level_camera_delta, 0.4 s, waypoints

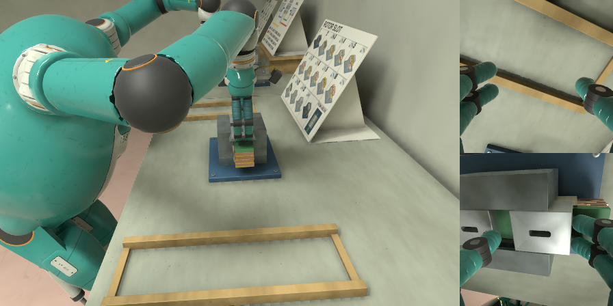R 11 292 763, -1 97 24, 3 24 -97, 65, tips 0 -42 145, 12 40 146, -12 41 147. L -66 288 1172, 0 100 0, 93 0 38, 72, tips 0 46 145, 12 -44 147, -12 -44 147. Base. Camera 401, -2 43 90, 100 5 0

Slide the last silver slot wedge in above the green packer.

R499500511500500500501t500500500i500500500m500500500 L500500500500500500501t500500500i500500500m500500500 B500500500
